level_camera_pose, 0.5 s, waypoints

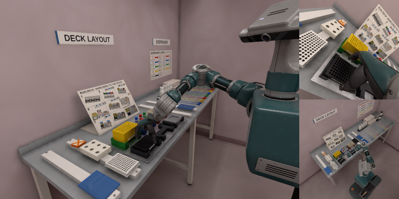R -33 422 681, 0 100 1, -84 -1 54, 87, tips 15 -5 124, 24 97 125, 6 96 125, -10 43 57, -22 41 51. Base. Camera 489, -1 30 95, 100 4 0
R492605420500600501416499554087t500500500i500500500m500500500r500500500l500500500 B500500500

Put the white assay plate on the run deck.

R488589415499600500405499532096t500492499i500509499m500510500r500499507l500498507
